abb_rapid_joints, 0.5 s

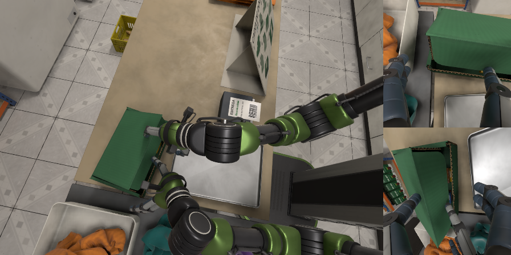R joints -33 30 90 -35 -69 -145, 678 55 142, 36 -3 -93, -93 9 -36, 93, tips 0 -56 146, 12 54 147, -12 55 147. L joints 5 18 100 45 -83 76, 698 182 109, 67 -3 -74, -4 -100 0, 126, tips 0 75 146, 12 -74 147, -12 -74 147. Torso joints 553. Base. Camera 590 201 727, 3 -34 -94, -97 -24 5
T_ROB_R: MoveAbsJ [-32.7,29.8,90.2,-35.3,-69.0,-145.1], vmax, fine, tool0;
T_ROB_R: g_MoveTo 92.9;
T_ROB_R: Set_thumb [0.0,-55.6,145.5];
T_ROB_R: Set_index [11.5,54.0,146.9];
T_ROB_R: Set_middle [-11.5,54.7,146.7];
T_ROB_L: MoveAbsJ [4.6,17.8,100.1,44.9,-83.4,76.2], vmax, fine, tool0;
T_ROB_L: g_MoveTo 126.1;
T_ROB_L: Set_thumb [0.0,75.2,145.8];
T_ROB_L: Set_index [11.5,-73.8,146.7];
T_ROB_L: Set_middle [-11.5,-73.8,146.8];
Set_torso [552.6];
Set_base [0.0,0.0,0.0];

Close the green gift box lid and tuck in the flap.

T_ROB_R: MoveAbsJ [-33.0,28.9,89.5,-34.8,-69.5,-144.4], vmax, fine, tool0;
T_ROB_R: g_MoveTo 90.3;
T_ROB_R: Set_thumb [0.0,-52.9,146.4];
T_ROB_R: Set_index [11.5,54.2,147.2];
T_ROB_R: Set_middle [-11.5,55.0,147.2];
T_ROB_L: MoveAbsJ [4.5,16.6,100.7,44.8,-82.6,75.9], vmax, fine, tool0;
T_ROB_L: g_MoveTo 125.9;
T_ROB_L: Set_thumb [0.0,74.3,146.2];
T_ROB_L: Set_index [11.5,-74.1,147.1];
T_ROB_L: Set_middle [-11.5,-73.5,146.3];
